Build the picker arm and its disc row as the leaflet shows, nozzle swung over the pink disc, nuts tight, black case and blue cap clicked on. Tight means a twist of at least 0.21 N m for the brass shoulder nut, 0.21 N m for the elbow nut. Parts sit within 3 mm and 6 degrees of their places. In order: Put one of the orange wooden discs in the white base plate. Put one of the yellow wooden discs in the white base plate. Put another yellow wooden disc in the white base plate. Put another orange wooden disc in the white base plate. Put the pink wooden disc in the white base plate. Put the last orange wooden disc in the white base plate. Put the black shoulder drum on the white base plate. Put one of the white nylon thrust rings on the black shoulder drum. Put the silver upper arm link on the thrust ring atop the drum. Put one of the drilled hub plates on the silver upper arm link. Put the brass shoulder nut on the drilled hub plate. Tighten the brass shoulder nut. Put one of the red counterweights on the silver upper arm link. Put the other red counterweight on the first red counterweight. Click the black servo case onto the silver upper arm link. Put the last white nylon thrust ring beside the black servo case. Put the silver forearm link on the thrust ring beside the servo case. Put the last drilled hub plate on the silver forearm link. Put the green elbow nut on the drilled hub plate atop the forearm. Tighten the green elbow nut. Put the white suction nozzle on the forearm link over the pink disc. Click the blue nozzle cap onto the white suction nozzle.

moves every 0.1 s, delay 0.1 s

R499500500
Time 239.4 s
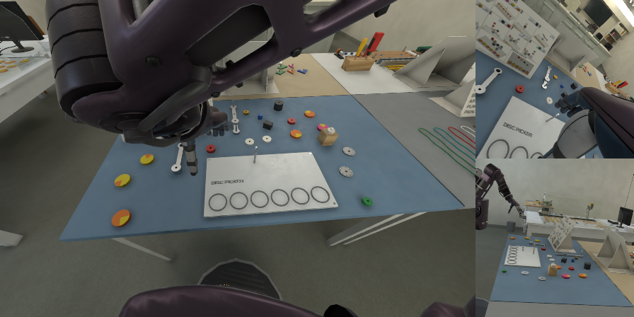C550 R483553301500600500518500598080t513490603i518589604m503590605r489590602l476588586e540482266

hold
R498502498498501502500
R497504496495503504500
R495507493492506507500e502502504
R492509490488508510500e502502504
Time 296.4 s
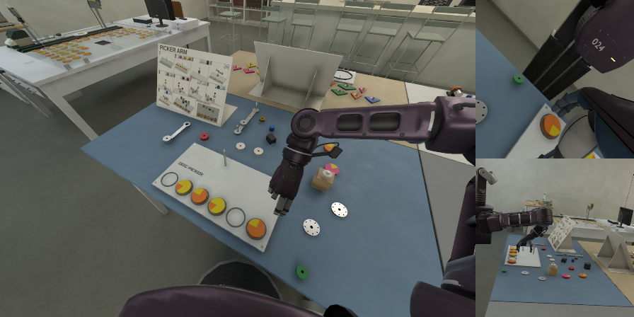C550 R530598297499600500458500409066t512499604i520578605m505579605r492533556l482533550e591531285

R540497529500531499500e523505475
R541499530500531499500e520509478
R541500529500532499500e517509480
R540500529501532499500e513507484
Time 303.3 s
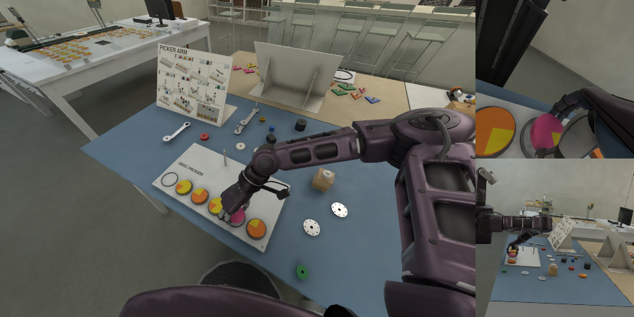C550 R498614292500600500418500443044t513510604i520567605m505567605r492536547l482535543e575544298

R499504500
R499509500
R499510500
R499508500e495502502
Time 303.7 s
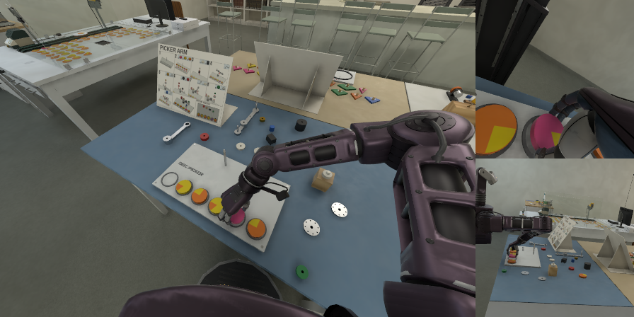C550 R498617293500600500418500443044t513510604i520567605m505567605r492536547l482535543e575545298

R499506500e498500501
R499504500
R499503499
R499502499
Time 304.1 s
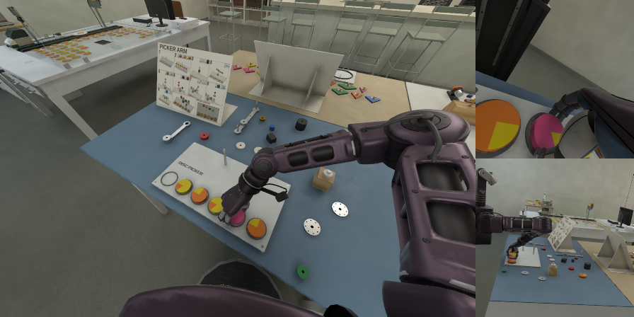C550 R498618293500600500418500443044t513510604i520567605m505567605r492536547l482535543e574545299

hold
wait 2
R499500499500499500500t500510499i499495499m500495499
Rt499500500i500499500m500499500
R499500500500499499500t500498500i500502500m500502500
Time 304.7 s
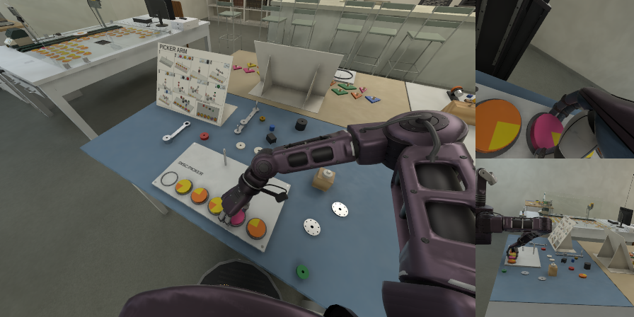C550 R498618293500600500418500443045t513510604i520567605m505568605r492536547l482535543e574546299

Rt500496500i500504500m500504500
Rt500493500i500509500m500508500r500500501l500500501
Rt500495500i500507500m500508500r500499505l501498502
Rr500499504l500498504
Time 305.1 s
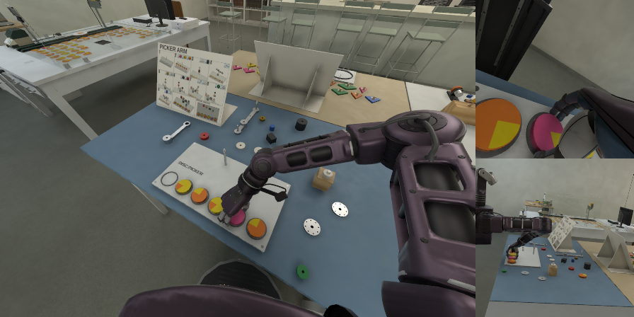C550 R498618293500600500418500442054t512505604i520572605m505572605r492536547l482535543e574546299

Rm500501500l500499503
R499498499r500498503l500500502
R500487500l500500503
R503475503t500498500i500503500m500502500
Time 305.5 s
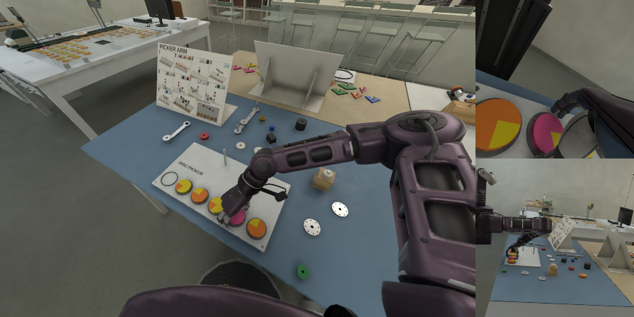C550 R498618293500600500418500442061t512502604i520576605m505577605r492534552l482533546e574546299

R516470512500503500500r500500501
R530473521500506500500t500498500l500500501e530486481
R540480529500513500500r500501502l501500501e535490476
R542487531500519500500e534494474
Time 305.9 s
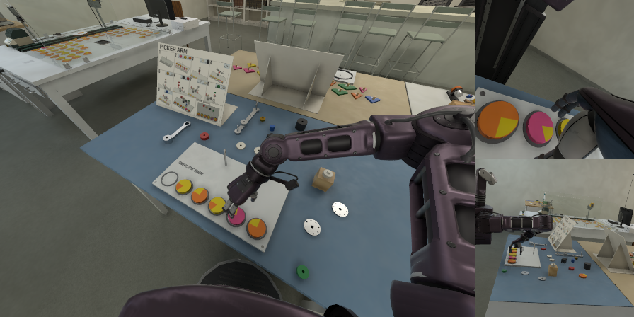C550 R505608298500600500416500446065t512501604i520579605m505578605r492533554l482533549e581541294

R543492532500524500500e533497472
R543494533500527500500e528497473
R544496533500529499500
R544496532500529499500
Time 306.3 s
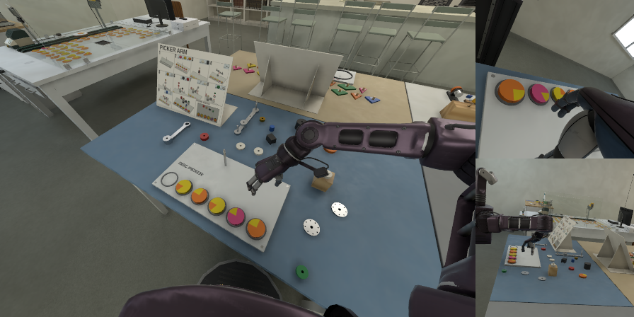C550 R520605309499600500405499470066t512500604i520579605m505578605r492534555l483533550e594540284

R543497532500530499500
R544499533501530499500
R543499533501529499500e510498486
R544499533501529500500e507496489
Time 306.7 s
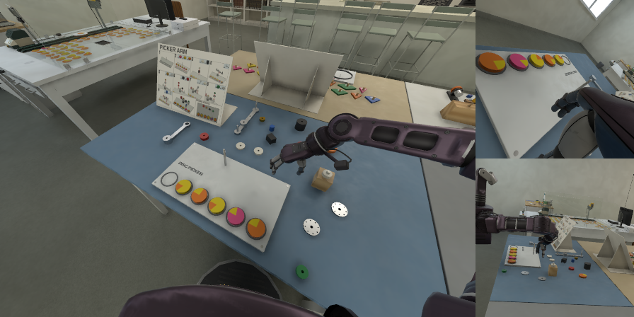C550 R538603323500600499401500511066t512500604i520579605m505578605r492534555l483533550e602539275

R543500532500529500500
R544500532500529499500
R544500533501529499500
R543501533501529499500
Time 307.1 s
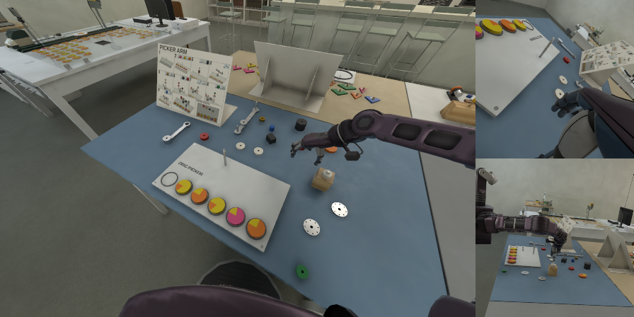C550 R558603339499600499416500555066t512500604i520579605m505578605r492534555l483533550e604539271

R543502533500529499500
R543502533500529499500
R543503534501530499500
R542505533501529499500e491509514
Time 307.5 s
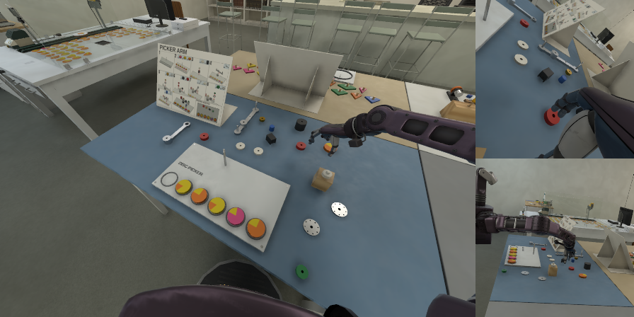C550 R577604353499600499445500584066t512500604i520579605m505578605r492534555l483533550e603539273

R539507530501526499500
R534509526500522499500
R525512520501517499500
R515513513501511499500
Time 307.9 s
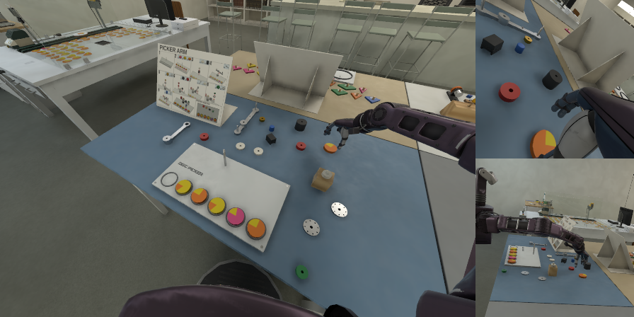C550 R592607364499600500476500597066t512500604i520579605m505578605r492534555l483533550e599543279

R506509506
hold
hold
hold
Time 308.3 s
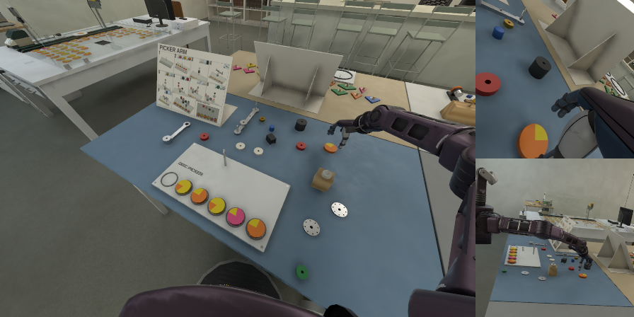C550 R598611369500600500489500599066t512500604i520579605m505578605r492534555l483533550e596547283

R499510499
R500521499
R500525499
R499521499t500506500i500495500m500495500
